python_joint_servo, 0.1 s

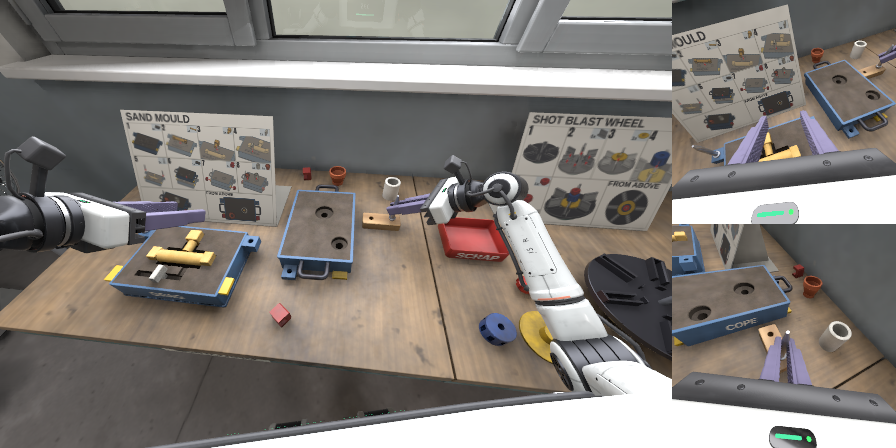R joints 21 30 -5 97 -117 74 -36, 579 -217 70, 52 56 -64, 74 -68 0, 11. L joints 13 47 4 132 -123 81 9, 495 263 191, 69 -32 -64, -42 -91 0, 60. Torso joints 346. Base. Head -6 48. Camera 148 -8 512, 66 -7 -75, -10 -99 0
right.servo_j([0.374, 0.525, -0.095, 1.695, -2.044, 1.287, -0.629])
right.gripper.move(0.011)
left.servo_j([0.221, 0.826, 0.077, 2.297, -2.139, 1.407, 0.150])
left.gripper.move(0.060)
torso.move(0.346)
base.move(0.000, 0.000, 0.000)
head.move(-0.104, 0.846)

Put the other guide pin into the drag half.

right.servo_j([0.410, 0.545, -0.094, 1.733, -2.033, 1.331, -0.575])
right.gripper.move(0.006)
left.servo_j([0.220, 0.826, 0.078, 2.298, -2.139, 1.407, 0.150])
